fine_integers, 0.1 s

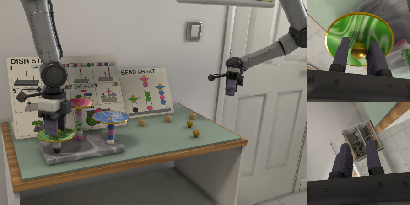R 127 -188 970, -64 63 -44, 31 -31 -90, 26. L 30 573 929, 0 0 -100, 73 -69 0, 33. Base. Camera -898 745 1304, 84 -46 -29, -46 -88 5
12726,-18833,97032,-19008,-7946,4992,2560,2960,57339,92852,28834,12454,-23,3259,0,0,0

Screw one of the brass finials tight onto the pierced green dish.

12724,-18829,97031,-19009,-7946,4991,2560,2947,57318,92850,28418,13386,-26,0,1,-15,-1
